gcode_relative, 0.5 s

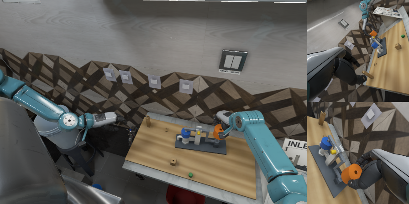R 555 -347 160, 2 -3 -100, 87 50 0, 46, tips 15 14 124, 24 76 125, 6 75 125. L 427 82 199, 36 -22 -91, -57 71 -40, 20, tips 15 -23 124, 15 -72 126, 7 -43 74. Base. Camera 57 -273 848, 62 29 -73, 33 -94 -9

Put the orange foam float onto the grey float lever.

T1 G91 G1 X-0.7 Y0.2 Z-40.6 A0.0 B0.0 C0.0 S31.3
T2 G91 G1 X0.0 Y0.0 Z0.0 A0.0 B0.0 C0.0 S20.2
